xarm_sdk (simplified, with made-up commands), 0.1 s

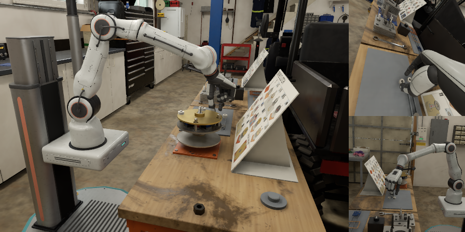R 626 238 47, 2 3 -100, 54 84 3, 16, tips 21 40 176, 22 93 178, 9 62 105, -14 58 94, -30 56 84. Base. Camera 718 -954 419, -23 91 -33, 97 25 1
arm.set_servo_cartesian([625.6, 238.3, 46.8, 178.1, 0.0, 147.4])
arm.set_gripper_position(100)
arm.move_thumb(21.3, 40.0, 176.5)
arm.move_index(21.8, 92.9, 178.2)
arm.move_middle(9.2, 61.6, 105.0)
arm.move_ring(-13.9, 57.6, 93.7)
arm.move_little(-30.5, 55.9, 84.4)
base.move(0.0, 0.0, 0.0)

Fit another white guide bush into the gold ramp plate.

arm.set_servo_cartesian([626.1, 237.1, 43.7, 178.2, 0.0, 147.4])
arm.move_thumb(21.4, 39.9, 176.4)
arm.move_index(21.6, 93.0, 177.4)
arm.move_middle(9.1, 61.5, 105.0)
arm.move_little(-30.3, 56.0, 84.3)
